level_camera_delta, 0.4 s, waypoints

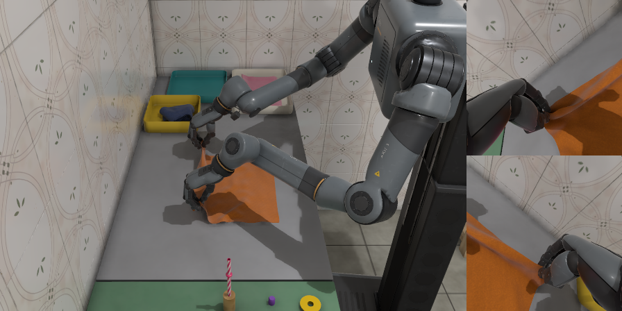R -102 845 1257, -4 100 0, -100 -4 -2, 0, tips 17 43 121, 24 58 124, 6 59 124, -13 53 121. L -94 846 975, -4 100 0, 100 4 2, 0, tips 17 -43 121, 24 -57 124, 6 -54 124, -13 -50 121. Base. Camera 1734, 0 58 82, 100 0 0

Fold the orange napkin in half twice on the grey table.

R504498500500500500500t503522489i499484494m500492497r500501500 L504498500500500500500t504479490i499516493m500507497r500499500
